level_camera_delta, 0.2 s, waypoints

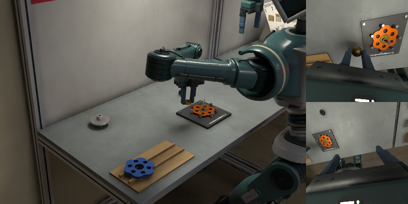R 432 486 1647, 1 100 0, 70 -1 72, 110. L 157 711 1378, -1 100 0, 92 1 40, 29. Base. Camera 818, 1 46 89, 100 -3 0

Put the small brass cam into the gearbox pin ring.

R500500500500500500500 L537499536500497500472 B500500500
